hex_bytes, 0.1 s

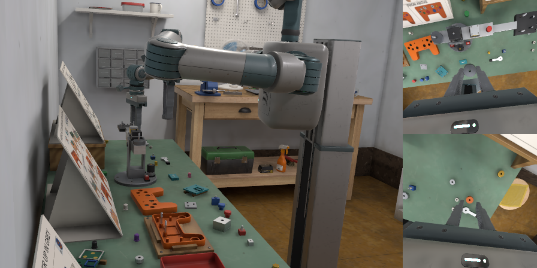R -272 429 1869, 0 100 0, -52 0 85, 37. L -104 275 1487, 0 100 0, -28 0 96, 39. Base. Camera 503, 1 22 97, 100 -6 0

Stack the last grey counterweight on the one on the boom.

800800800800800800B529017327FF800800800C6B800800800
